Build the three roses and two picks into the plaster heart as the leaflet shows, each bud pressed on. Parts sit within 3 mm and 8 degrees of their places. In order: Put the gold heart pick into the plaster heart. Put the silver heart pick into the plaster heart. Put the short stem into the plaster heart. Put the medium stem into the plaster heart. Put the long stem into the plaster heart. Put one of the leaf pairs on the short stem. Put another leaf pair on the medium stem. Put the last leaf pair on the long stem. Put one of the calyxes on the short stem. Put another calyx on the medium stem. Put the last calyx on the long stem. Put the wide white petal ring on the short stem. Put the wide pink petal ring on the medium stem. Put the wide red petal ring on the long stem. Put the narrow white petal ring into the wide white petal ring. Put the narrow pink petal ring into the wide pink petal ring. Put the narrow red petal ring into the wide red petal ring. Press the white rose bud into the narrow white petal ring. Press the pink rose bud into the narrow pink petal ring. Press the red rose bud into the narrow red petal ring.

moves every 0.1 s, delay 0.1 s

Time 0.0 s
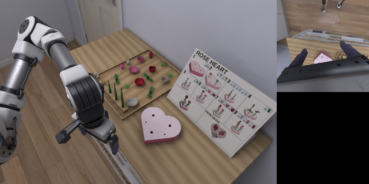C549 R473648318500600500415500553110e419599390

hold
R500497500
R500490500e500491500
R500483500e500482500
R500480500e500478500
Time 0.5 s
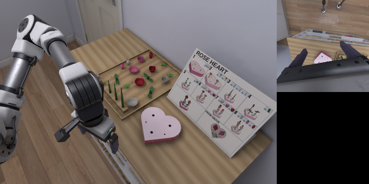C549 R473645318500600500415500553110e419598390

R500483500e500482500
R500490500e500489500
hold
hold
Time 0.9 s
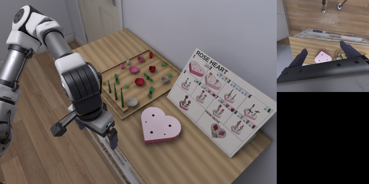C549 R473640318500600500415500553110e419590390

hold
B504502500
B512507500
B523513500
B534519500
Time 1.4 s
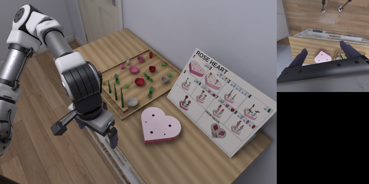C549 R473639320500600500415500553110e419590392

B543524500
B550528500
B555531500
B557532500
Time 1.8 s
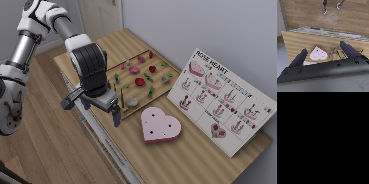C549 R474639340500600500415500553110e420590412

B557532499
B554530499
B550528500
B543524500
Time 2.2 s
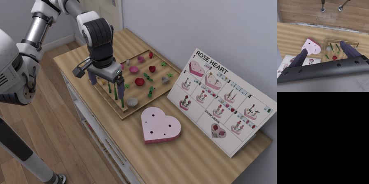C549 R475640367500600500415500553110e422590440

B535519500
B525514500
B514508500
hold
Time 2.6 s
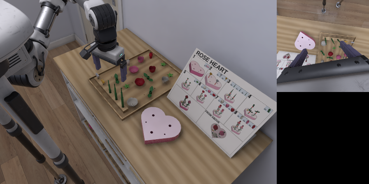C549 R476640386500600500415500553110e423590457

hold
hold
hold
hold
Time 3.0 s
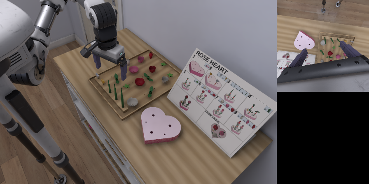C549 R476639386500600500415500553110e423590458

hold
hold
R497500507500499500460e499512506
R494502515500497500460e495522512
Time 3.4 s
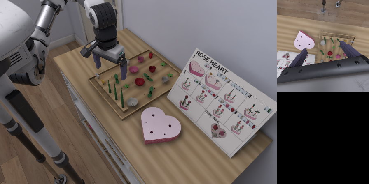C549 R476639386500600500415500553110e423590459

R492509522500492500460e484522514
R490517526500487500500
R489521527500484500460
R490522527500482500460
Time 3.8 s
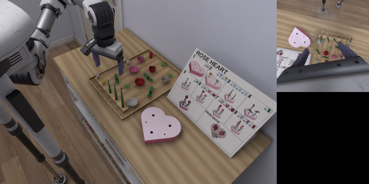C549 R473643395500600500410500543090e416598464

R491523526500482500460
R491524525500482500463
R491525524500482500500
R490525523501481501500
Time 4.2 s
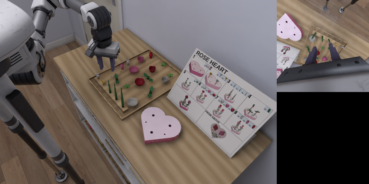C549 R469653406500600500402500518033e403603467

R490524523501481500500
R491524524500482500500
R491525524500482500500
R491525524500482500500
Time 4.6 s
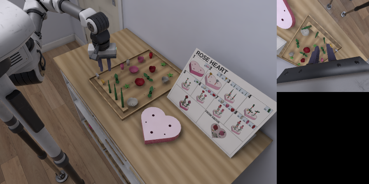C549 R465664416500600500400500491024e391608468

R490525523500482500500
R489525524500481500500
R489526524501481500500
R490526523501482500500
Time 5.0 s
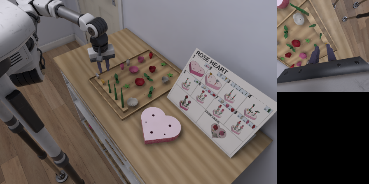C549 R461675426500600499407499464024e380612467

R490526521500484500500
R490525519500485500500
R491522513501490500500
R494518506501495500500
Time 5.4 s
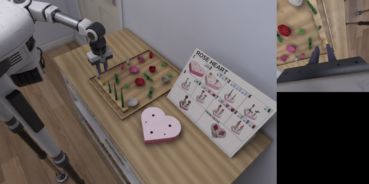C549 R456686435499600500418499442024e372617466

R497510502
hold
R500500500
hold
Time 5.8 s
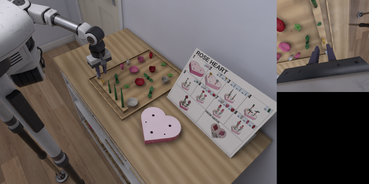C549 R455691436499600500421500439024e370619465

R500502500
R499509499
R498518499499500499500
R498526499
R497530499
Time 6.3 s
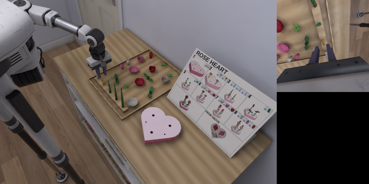C549 R454695436500600500421500439024e370621465

R499527499
R500520500
R501510500
R500503500
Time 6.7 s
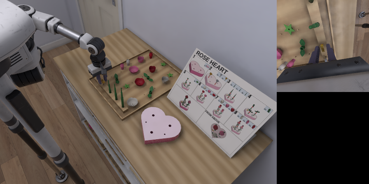C549 R454706436500600499421500439024e371627466

hold
R500500500500500500476
hold
hold
hold
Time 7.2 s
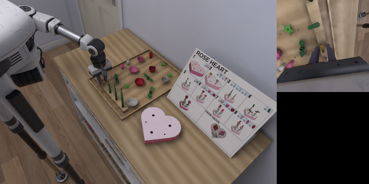C549 R454707436500600500421500439019e371627466

hold
hold
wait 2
R499489500
R501478501
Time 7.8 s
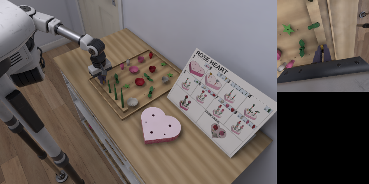C549 R454706436500600499421500439007e371627466

R509470501
R520467500500499500500
R534471496500497500500
R545478489500496500500
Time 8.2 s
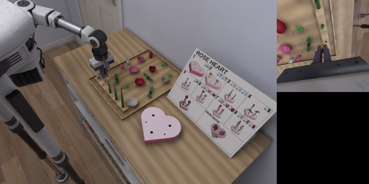C549 R460693436500600500422500438007e374621467

R550485481500495500500
R550490473500495500500e564499506
R546493467500495500500
R543496462500495500500
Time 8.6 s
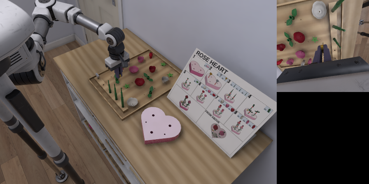C549 R480687427500600499426499432007e398618470

R540498458500495499500
R537499455500495499500
R533500452500495500500
R530501449500495500500
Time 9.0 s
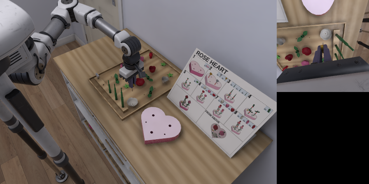C549 R497686409500600500432500427007e424617467

R528501448500495499500
R524500449500495499500
R519501451500496500500
R514504454500497500500
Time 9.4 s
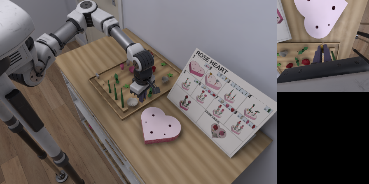C549 R508687387500600500437500422007e447617457

R509507465500498500500
R505508478
R502505490
hold
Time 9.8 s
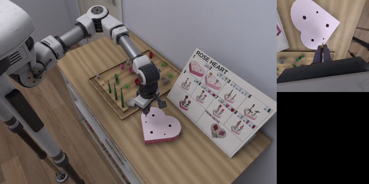C549 R512689374499600501439500421007e460618448

R500500500
hold
R500501500
R500503500
R500505499
R500506499
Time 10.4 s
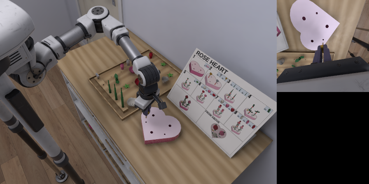C549 R512690374499600500439500421007e461619447

R500506499
R500506500
R501506500
R501506499
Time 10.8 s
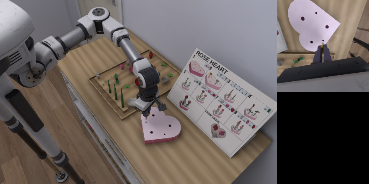C549 R512693374499600500439500421007e461620447

R500506499
R500506499
R500506500
R500505500
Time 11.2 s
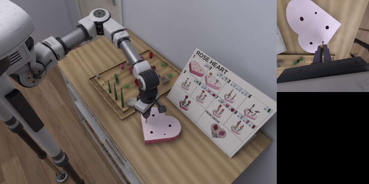C549 R512695373499600500439500421007e462621447

R500505500
R500506500
R500506500
R500506499
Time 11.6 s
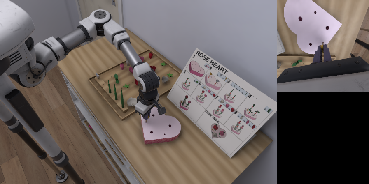C549 R512698373499600500439500421007e462623447

R500506499
R501506500
R501506500
R500506500
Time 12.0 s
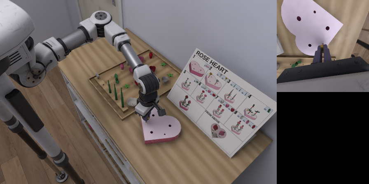C549 R512700373499600501439500421007e462624446

R500506499
R501506499
R501506499
R501506499
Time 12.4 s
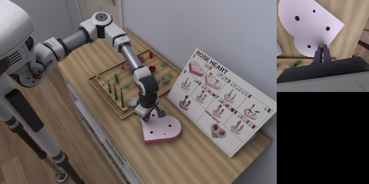C549 R512703373499600501439500421007e463625446

R501506499499500499500
R501505499
R501503499499500499515
R501502499500500500511
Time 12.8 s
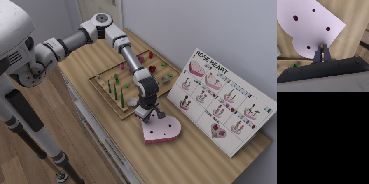C549 R512705373499600500439500421007e463626446

R500500500
hold
hold
hold
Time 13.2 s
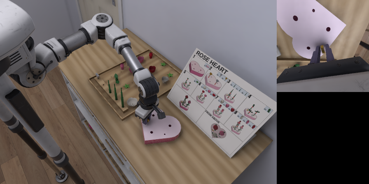C549 R512705373499600501439500421018e463626446

hold
hold
R500489500
R500479501
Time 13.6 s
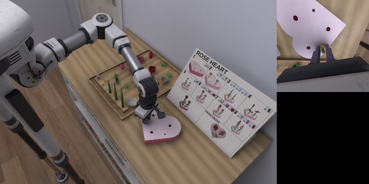C549 R512705373499600500439500421018e463626446

R499473507
R498472516500501500500
R494475530500502500500
R488480541500503500506
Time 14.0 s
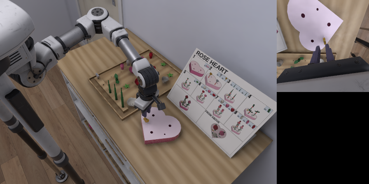C549 R511693378500600500438500421018e459621449

R482487548500504500500
R478492549500504501500
R475495548500504501500
R473497546500504500500
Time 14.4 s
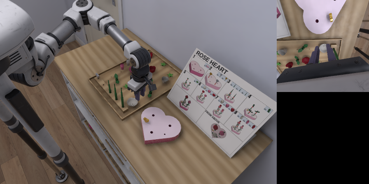C549 R503688398500600500434500425024e442617460

R471499544500504500500
R469500542501504501500
R468501541501504501500
R466501540500504500500e446503509
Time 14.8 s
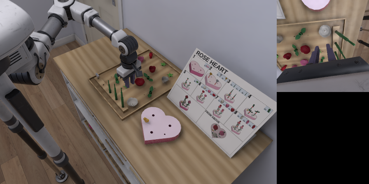C549 R490687416499600500430500429024e421615468

R464502540500504500500
R463504540500504500500
R461506538500504501500
R459506535500504501500
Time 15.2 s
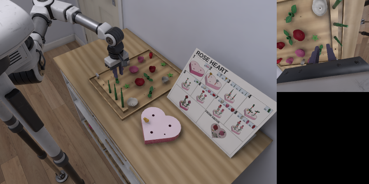C549 R475689433500600500426500433024e396616470

R456506532500504500500
R454506528500504500500
R455507521501503501500
R458508514501502501500
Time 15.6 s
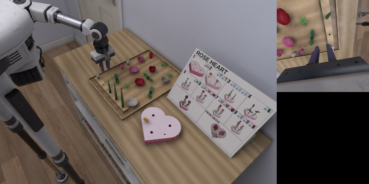C549 R456691446500600500422500438024e371617466

R470510506500502500500
R482511500
R493508498
hold
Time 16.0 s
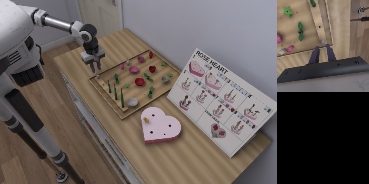C549 R445695448500600500420500440024e357618459

R500500500
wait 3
R500501500
hold
hold
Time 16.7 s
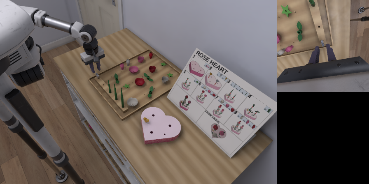C549 R445696448500600500420500440024e357618459

hold
R501506500500499500500
R502513500e503511503
R502519500
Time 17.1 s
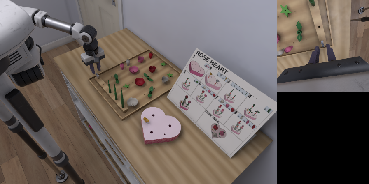C549 R445698448500600500421500439024e357619459

R501522500
R500519501
R500513501
R500507500
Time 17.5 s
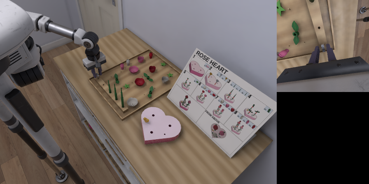C549 R445706448500600500421500439024e358624461

hold
R500500500
R500499500500500500476
hold
R500500500
hold
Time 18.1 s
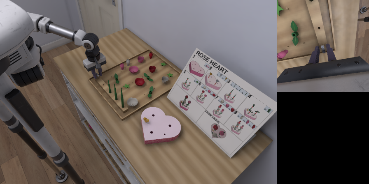C549 R445707448500600500421500439024e359625461

hold
hold
hold
hold
R501489500
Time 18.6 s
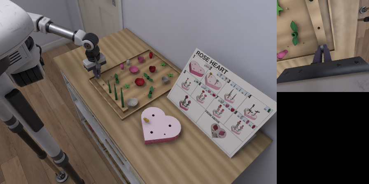C549 R445707448500600500421500439007e359625461

R502478500
R510470498
R520468494500499500500
R533473486500498500500
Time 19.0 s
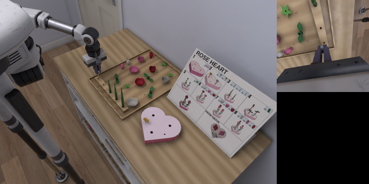C549 R448697447500600500421500439007e359621461

R544480478500498500500
R548486472500497500500
R546490468500496500500
R544494465500496500500
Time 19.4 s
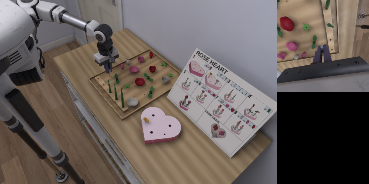C549 R466689438499600500424500435007e379616468

R543497463499497499500
R543500463499497499500
R543502462500497499500e562506496
R541503459500497500500
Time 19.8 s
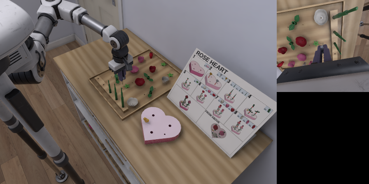C549 R484688422499600500427499432007e405616470

R540503458500496500500
R538502457500496499500
R536501455500497499500
R534503454500497499500
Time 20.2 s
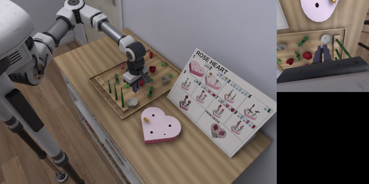C549 R501689404499600500431500428007e432618465

R533505455500496500500
R533504455500496500500
R533503454500497499500
R532504452500497499500
